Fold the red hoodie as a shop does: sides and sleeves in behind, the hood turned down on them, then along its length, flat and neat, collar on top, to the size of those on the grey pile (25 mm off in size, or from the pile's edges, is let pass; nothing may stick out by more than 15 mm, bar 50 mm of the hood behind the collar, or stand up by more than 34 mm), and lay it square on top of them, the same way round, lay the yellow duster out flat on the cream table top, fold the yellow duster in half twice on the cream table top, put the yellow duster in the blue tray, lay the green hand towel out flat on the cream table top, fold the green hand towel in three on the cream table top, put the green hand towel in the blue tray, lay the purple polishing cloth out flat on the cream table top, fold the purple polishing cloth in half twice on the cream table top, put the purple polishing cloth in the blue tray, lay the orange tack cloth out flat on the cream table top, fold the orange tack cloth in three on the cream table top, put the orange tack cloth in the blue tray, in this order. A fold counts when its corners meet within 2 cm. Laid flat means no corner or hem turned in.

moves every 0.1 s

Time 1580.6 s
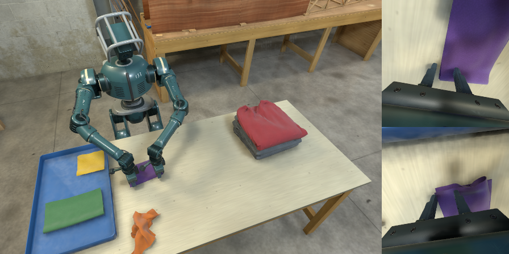C544 R420782426497600506457493590041e363698459 L454782440497600507457492590041e488710503

R499506500 L500506500
R499504499 L500504501
hold
hold
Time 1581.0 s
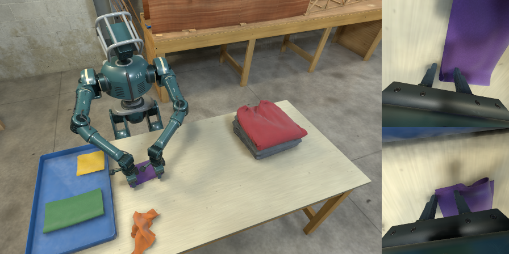C544 R420783426497600506457493590041e363699459 L454784441497600507457492590041e487711503

hold
L500501500
R500502500 L500502500
R500504500 L500504500
R500505501 L500505500
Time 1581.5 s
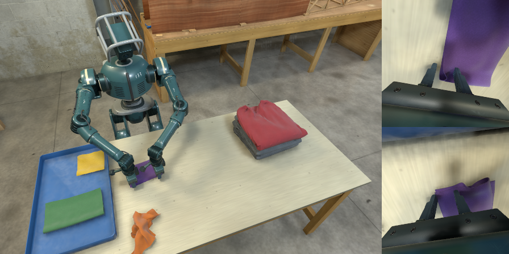C544 R420784426497600506457493590041e363700459 L454784441496600507457492590041e487711503

R500506501 L500505500
hold
R500506501501500500500 L501505500
hold
L501506500
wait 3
R500501500
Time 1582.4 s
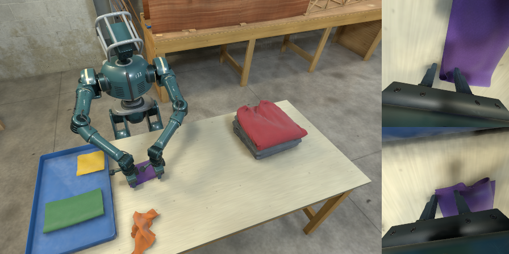C544 R420784426497600506457494590041e363700459 L454784441496600507457492590041e487711503

R501497499
R503498496
R504501494
R502505495
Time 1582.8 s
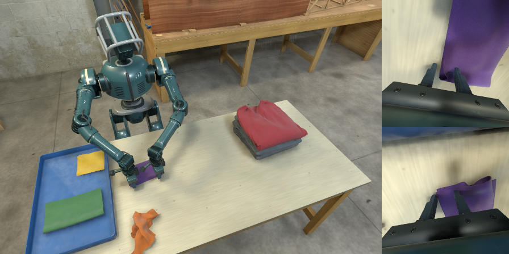C544 R421783425497600507457493590041e365700459 L454784441496600507457492590041e487711503

R501507498
hold
R500504499
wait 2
L501505500
R500505499
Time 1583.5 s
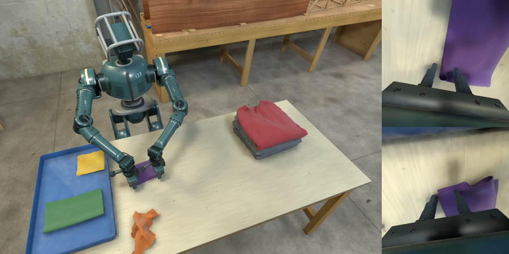C544 R421784424497600507457492590041e366701460 L454784441496600507457492590041e487711503

hold
hold
L501506500
R500506499
hold
hold
R500505499
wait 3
R500506499501500500500 L501505500501500500500
L501506500
L501506500501500500500
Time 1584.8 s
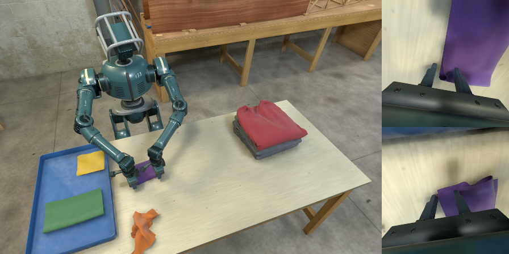C544 R421784424497600508457491590041e366702460 L454784441496600508457491590041e486711503

hold
hold
hold
hold
R500506500500500500503 L501507501501500500503
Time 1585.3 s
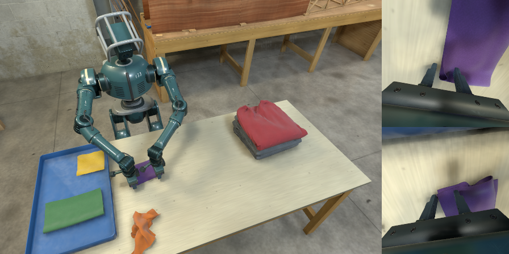C544 R421784424497600508457492590041e366702460 L454784441496600508457491590041e486711503

R500506500500500500503 L500506501501500500503
R500506500501499500494 L500506502501500500495
L500506501501500501500
R499506502501500501495 L499506503502500501496
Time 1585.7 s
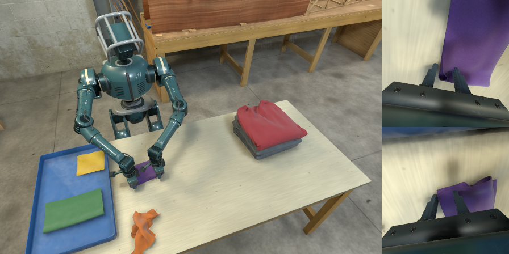C544 R421784424497600508456491590037e366702460 L454784441496600508457491590038e486711503

R499506503
R499506502501500500497 L499506504502500500496
R499506503
R499507503501500501497 L499506503502500501496
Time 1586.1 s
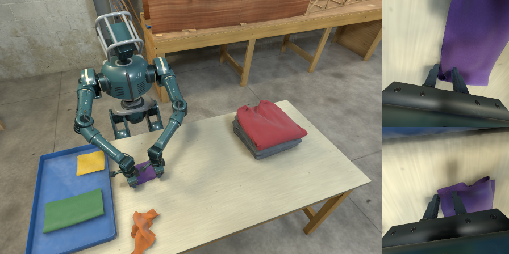C544 R421784425496600509457490590031e366702460 L454784441496600509456490589032e486711503

R498506503502500501500 L499506504
R499506503502500501496 L499506504502501501496
L498506504
R498507503501500501496 L498506504503500501496
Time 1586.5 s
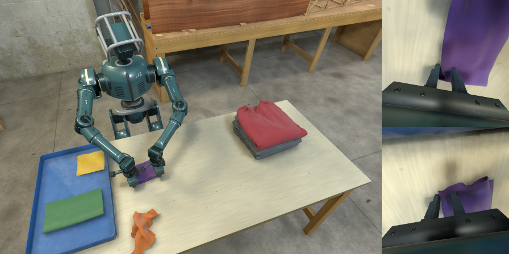C544 R421784425495599510457489589027e367702460 L454784441495599510457489590027e486711503

R498506504502500501500
R498506503502500501495 L498506504502500501495
R498507504502500501500 L498506505503500501500
R498506504502500501494 L498506505503500501495
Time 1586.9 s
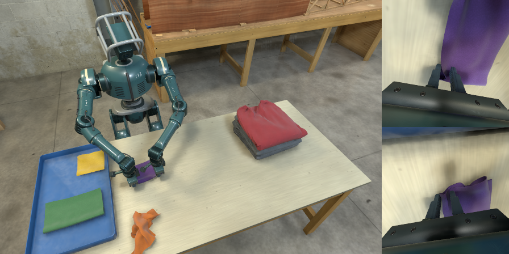C544 R421784426494599512457487589023e367702460 L453784442494599511457487589023e486712502

L498506505503500501500
R498507503502499501490
R498506502
R500501499500500500507 L500501499500500500500
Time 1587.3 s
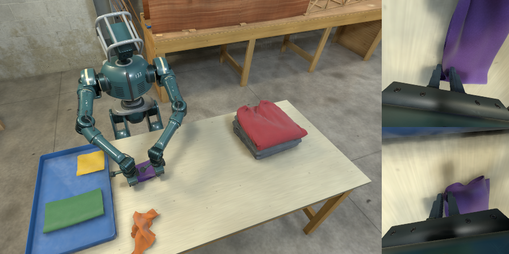C544 R420784426493599514457485589012e368703460 L453784442494599513457486589020e485712502

hold
hold
hold
hold
R500501500500500500495 L500501500500500500495
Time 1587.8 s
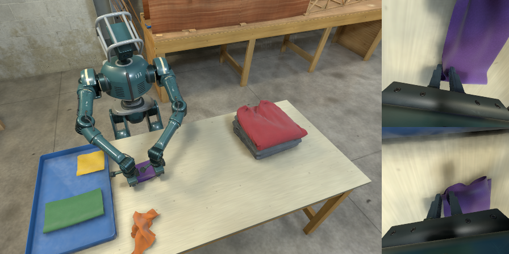C544 R420784426494599514457485589019e368703460 L453784442494599513457486589019e485712502

R500502501 L500502501
R499502501500500500493 L500502502500500500492
R499502501 L500503502
R500502501500500500494 L500504503
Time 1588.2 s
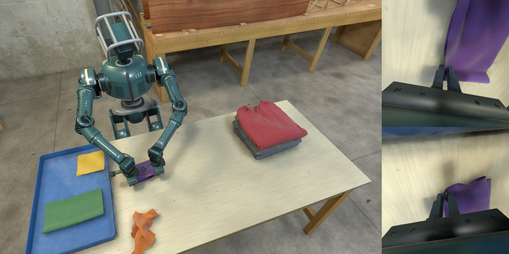C544 R420784427494599514457485589012e367702460 L453784442493599513457486589010e486711502

R500502501500500500494
R500503500500500500506
R500501500 L500501500500500500500
R500500500
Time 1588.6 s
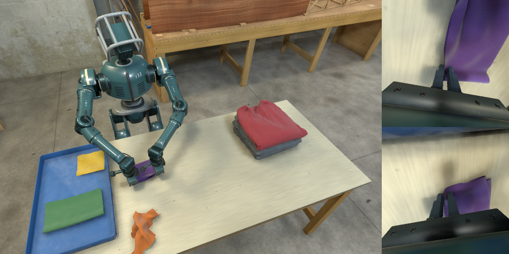C544 R420784427494599514457485589012e367702460 L453783443493599512457486589010e486711503

hold
L500502500
hold
L500502500500500500503
R500501500500500500494 L500502500500500500495
R500501500500500500494 L500502500500500500495
